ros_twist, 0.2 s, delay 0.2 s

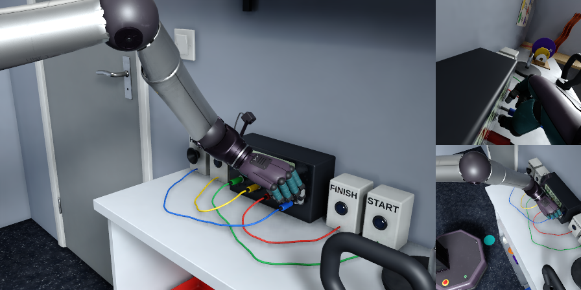R 719 -196 52, 46 -17 -87, 16 -95 28, 14, tips 15 27 124, 15 67 125, 7 44 72, -10 41 64, -22 39 58. Camera 72 -801 469, 56 76 -32, 81 -59 0

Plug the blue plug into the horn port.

twist: {linear: {x: -0.016, y: -0.004, z: -0.004}, angular: {x: 0.00, y: 0.00, z: 0.00}}
gripper: {position: 0.015}
thumb: {thumb_x: 0.000, thumb_y: 0.000, thumb_z: 0.000}
index: {index_x: 0.000, index_y: 0.000, index_z: 0.000}
middle: {middle_x: 0.000, middle_y: 0.000, middle_z: 0.000}
ring: {ring_x: 0.000, ring_y: 0.000, ring_z: 0.000}
little: {little_x: 0.000, little_y: 0.000, little_z: 0.000}
